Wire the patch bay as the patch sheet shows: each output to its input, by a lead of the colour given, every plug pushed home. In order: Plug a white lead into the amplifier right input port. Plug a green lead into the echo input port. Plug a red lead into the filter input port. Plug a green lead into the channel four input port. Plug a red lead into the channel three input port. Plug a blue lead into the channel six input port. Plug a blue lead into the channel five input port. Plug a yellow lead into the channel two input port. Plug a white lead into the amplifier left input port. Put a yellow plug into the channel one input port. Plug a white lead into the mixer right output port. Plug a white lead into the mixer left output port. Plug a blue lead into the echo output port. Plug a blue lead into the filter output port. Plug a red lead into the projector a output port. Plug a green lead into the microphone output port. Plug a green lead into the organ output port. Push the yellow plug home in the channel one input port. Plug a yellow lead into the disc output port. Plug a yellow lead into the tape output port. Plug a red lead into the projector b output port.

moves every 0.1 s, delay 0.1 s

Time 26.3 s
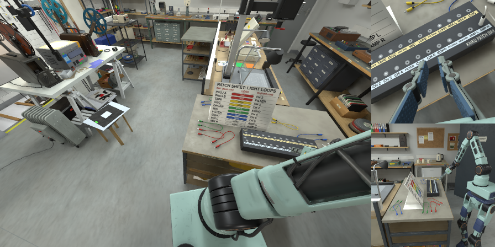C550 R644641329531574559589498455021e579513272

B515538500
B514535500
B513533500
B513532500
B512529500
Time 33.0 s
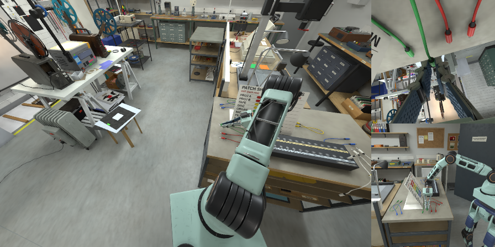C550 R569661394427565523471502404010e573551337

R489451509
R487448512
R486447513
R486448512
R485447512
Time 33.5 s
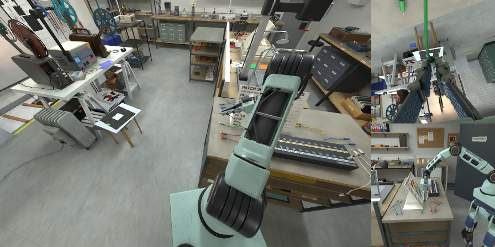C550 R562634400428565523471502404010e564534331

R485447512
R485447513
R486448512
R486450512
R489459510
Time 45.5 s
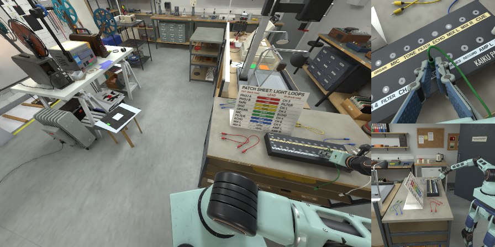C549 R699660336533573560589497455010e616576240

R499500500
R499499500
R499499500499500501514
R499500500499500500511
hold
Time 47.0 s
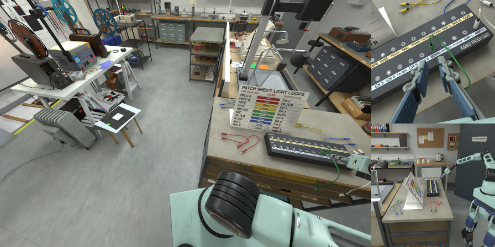C549 R689641319532574558589496455022e604559224

hold
hold
R477502509491504506518
R453505518482508511500e494432556
R443505522479510513500e490431570
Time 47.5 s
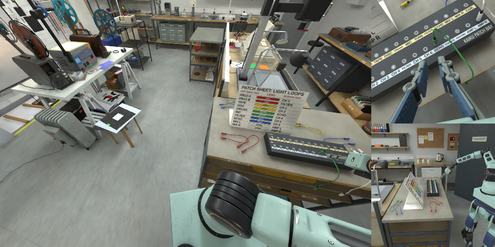C549 R679643323528583547587498451021e603546235

R444506518478511514500e490451568
R446506516479511516500e496475556
R445506519480511516500e503494546
R444507520480510517500e510508540
R443507520481510518500e512515542
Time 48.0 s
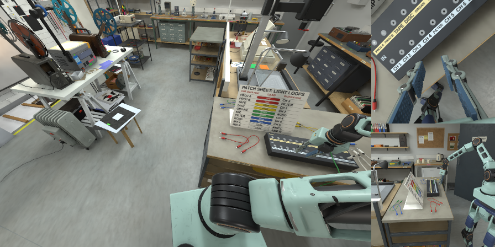C550 R650646333508599509576500435039e602533263

R443508519482511519500e515523540
R442508520482511520500e516530539
R443507520483510521500
R444506520484510521500
R449508518486509519500
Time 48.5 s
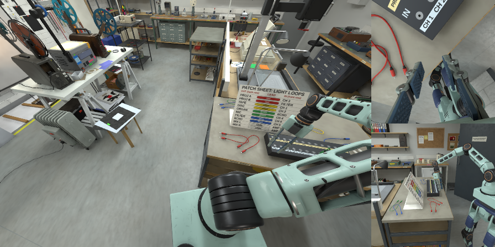C550 R619650343471593479561501421040e608547284

R454511517489508517500
R458515515490508516500
R464518513492507514500
R477526508495505509500
R490530504498502505500
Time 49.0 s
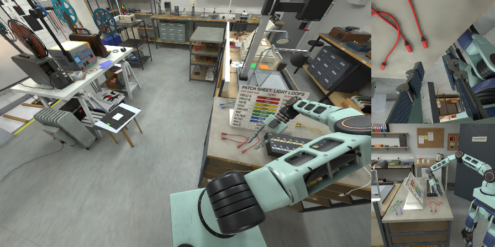C550 R599659350445578470550501413040e611564298

R496520501
hold
hold
R501500500
R501502500500500499487
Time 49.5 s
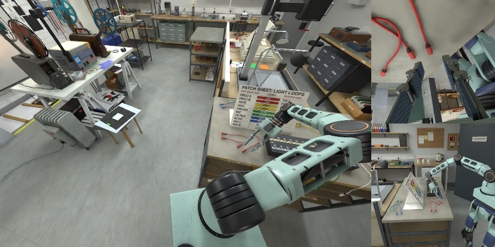C550 R598664351444577470550502413040e612569299

R498508500
R496513500500501500500
R496516499
R497515499
R498513500
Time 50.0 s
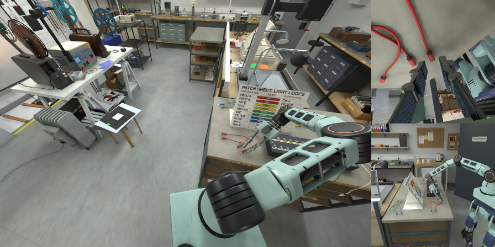C550 R596671350444577470549501413027e612572300

R499511501
R500506500
hold
hold
R500500500500500500473
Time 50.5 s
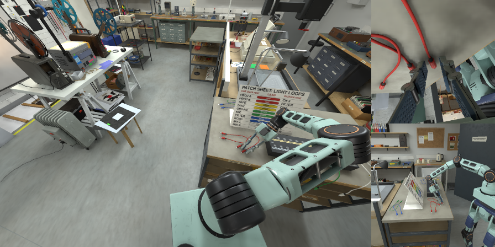C550 R596673350444577470549502413027e612574300

hold
hold
hold
hold
hold
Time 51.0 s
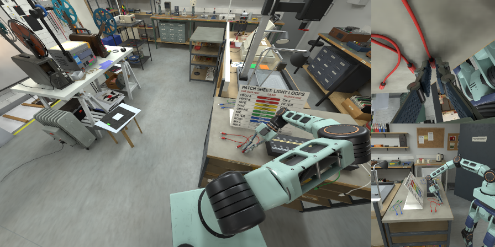C550 R596673350444577470549502413011e612574300

hold
hold
R500498500
R500494500
R500488500500500499500
R500482500501500499500
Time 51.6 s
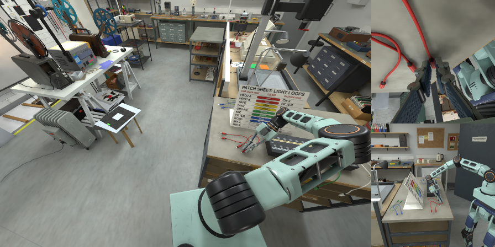C550 R596672350444577470549501413010e612572300

R501476500502499497500
R502470499502499496500e495468491
R501464499504499493500
R501460500505499491500
R502457500506498489500
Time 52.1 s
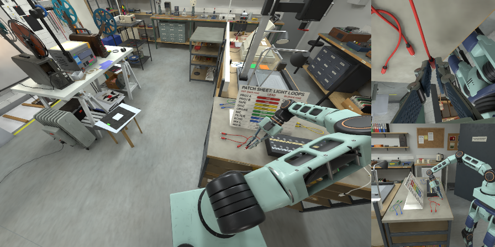C550 R597656350452584474550502414010e609553293

R503457501507498487500
R503456501509498486500
R503455500509497485500
R503456499509497485500
R503456501509498485500
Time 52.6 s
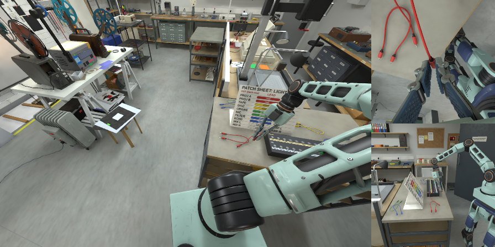C550 R599633351477596486554501416010e595527280

R503456500510498486500
R503455500510497486500
R504455500510497486500e450464478
R504456501509498485500e445467480
R502461501509498487500
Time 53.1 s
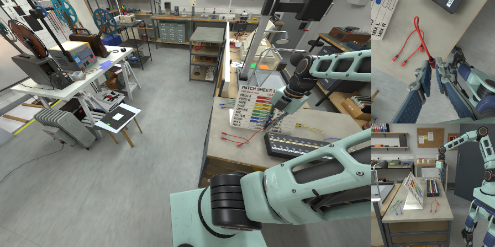C550 R601608351505600505558501419010e570506267

R501467500508498489500e448479489
R503470500507498491500
R502473500506499491500e465490489
R502475499506499492500e484497480
R502475499506499492500e497502474
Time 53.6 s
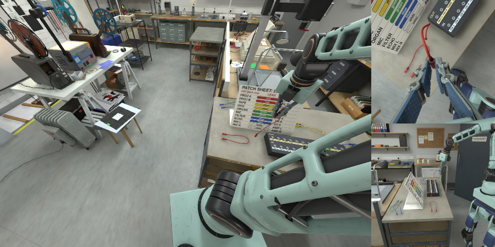C550 R602591351524595519561500421010e550499259

R502473499506498491500e502504470
R502471500507498490500e503506470
R502471500507499491500
R501477500505499493500
R501484501504499495500
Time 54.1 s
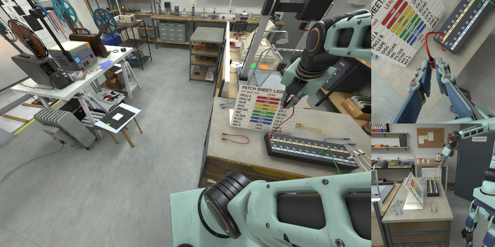C550 R603576351539587531563500423010e550502245

R501491501502500497500
R501496500501500499500
hold
hold
hold
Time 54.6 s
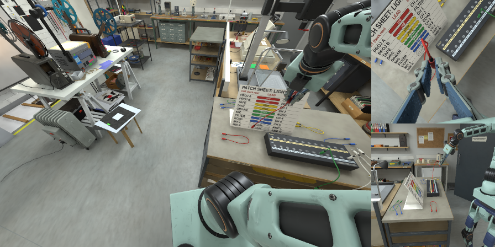C550 R603573351542584534564500423010e550502243

hold
hold
hold
hold
hold
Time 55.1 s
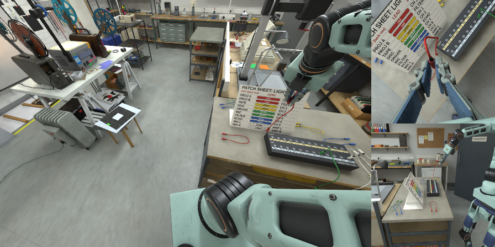C550 R603573351541584534564500423010e550502243

hold
hold
B499502500
B497507500
B494514500
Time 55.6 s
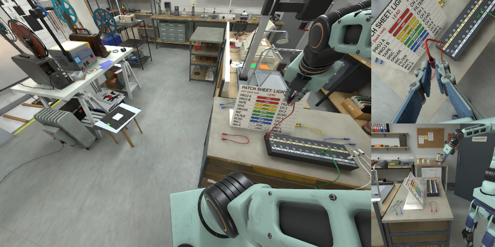C550 R603573351541584534564500423010e549502242

R498499499501500499500 B490521500
B488526500
B486530500
R500500500 B485533500
B485534500
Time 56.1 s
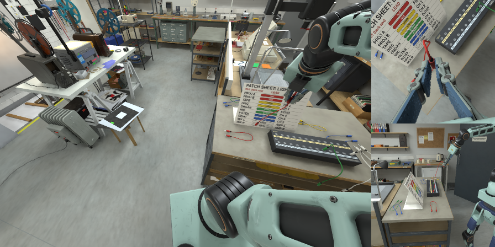C550 R603573351542584535564500423010e548502241

B485534499
B486533499
B487530500
B489525500
B491520500
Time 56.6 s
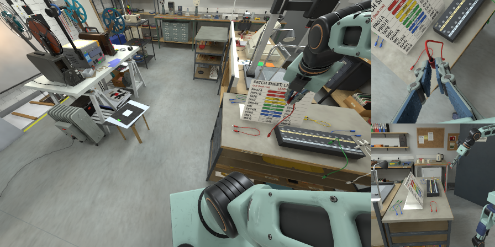C550 R603572351542584535564500423010e549502242

B494513500
B497506500
hold
hold
hold
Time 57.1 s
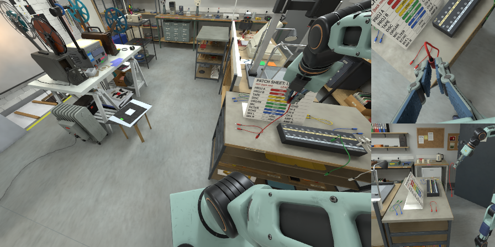C550 R603573351542584535564500423010e550502242

hold
hold
hold
hold
R502503496500501499500
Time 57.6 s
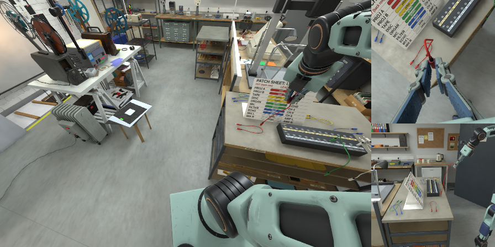C550 R603573351542584535564500423010e550502242

R505507492501502499500
R514512485501504498500
R524516477501507497500
R532520472501509496500
R537523468501510495500e491498499
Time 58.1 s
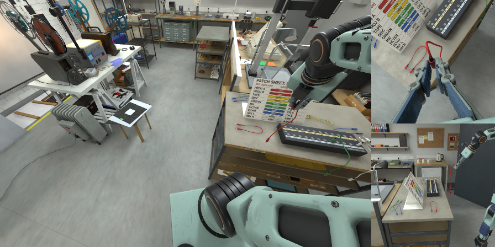C550 R611579343548582533557499418010e547503239

R540525468499510494500e489495510
R541526471496509493500e487491526
R542527474493508492500e486488545
R542527477491507492500
R538524481491505494500
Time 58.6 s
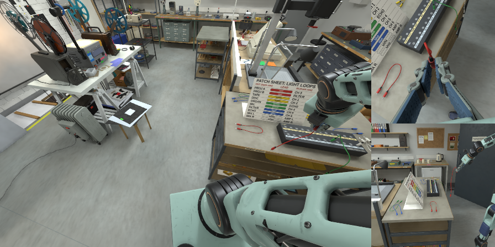C550 R633593327561577519543488410010e540498257

R535519485492503494500e478499585
R535516488493502494500e488508580
R539522487494502495500
R542525490495501496500
R546527491496499497500
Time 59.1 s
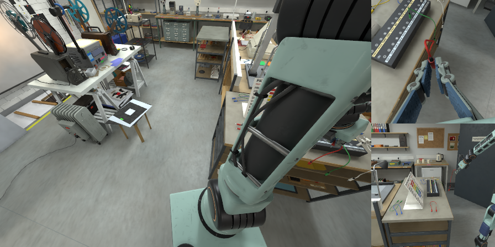C550 R653605319569573505536472411010e539502296

R547529494497497498500
R547530498500496499500
R547530503502494499500
R544530510503492499500
R542530517505491500500
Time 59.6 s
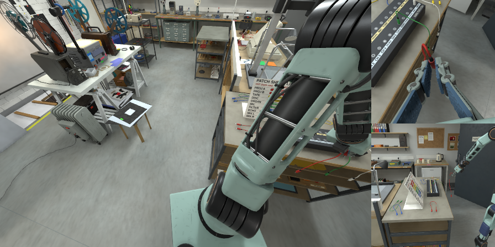C550 R678621318570571508541469414010e566514305

R538528526507489501500
R535526533509488501500
R528523540511486501500e547525471
R523521547512485502500e546528465
R519520548513485502500e546534460
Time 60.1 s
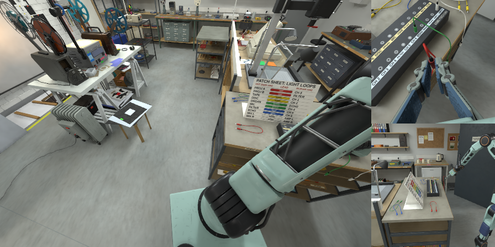C550 R696635334564570532559482421010e592527292

R517518546513485502500e543539462
R515517541512485501500e533540481
R512518537509485501500
R508518531506485501500
R506516524503486500500
